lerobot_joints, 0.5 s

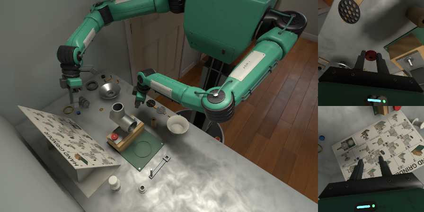R joints 69 53 -71 88 -105 64 46, 721 -325 244, 40 22 -89, 15 94 30, 41. L joints 72 -4 -106 89 -121 63 -131, 457 -205 94, 17 -24 -96, 80 60 -1, 30. Torso joints 819. Base. Camera 891 289 864, -50 -39 -77, -63 77 2
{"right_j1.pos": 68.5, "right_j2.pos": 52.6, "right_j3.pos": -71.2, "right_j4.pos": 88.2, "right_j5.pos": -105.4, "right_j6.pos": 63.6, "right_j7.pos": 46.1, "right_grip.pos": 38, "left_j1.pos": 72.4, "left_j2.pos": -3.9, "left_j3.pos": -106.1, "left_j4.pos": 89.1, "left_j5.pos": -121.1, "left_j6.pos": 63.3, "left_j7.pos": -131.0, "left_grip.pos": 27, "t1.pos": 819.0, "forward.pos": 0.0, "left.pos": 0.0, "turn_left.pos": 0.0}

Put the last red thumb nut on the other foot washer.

{"right_j1.pos": 68.5, "right_j2.pos": 52.6, "right_j3.pos": -71.3, "right_j4.pos": 88.1, "right_j5.pos": -105.4, "right_j6.pos": 63.5, "right_j7.pos": 46.1, "right_grip.pos": 38, "left_j1.pos": 74.0, "left_j2.pos": -0.7, "left_j3.pos": -99.5, "left_j4.pos": 89.3, "left_j5.pos": -125.8, "left_j6.pos": 81.2, "left_j7.pos": -88.9, "left_grip.pos": 18, "t1.pos": 819.8, "forward.pos": 0.0, "left.pos": 0.0, "turn_left.pos": 0.0}
